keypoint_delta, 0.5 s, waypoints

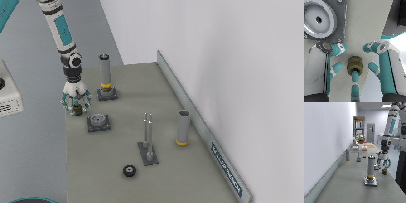R -336 824 1204, 0 100 0, -85 0 53, 66, tips 0 -41 147, 39 -12 147, 24 33 146, -24 33 147, -39 -12 147. Base. Camera 883, 1 54 84, 100 -2 0

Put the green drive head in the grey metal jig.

R486480535482500511518500489t500511496i485505495m491488495r509488495l515505495 B500500500
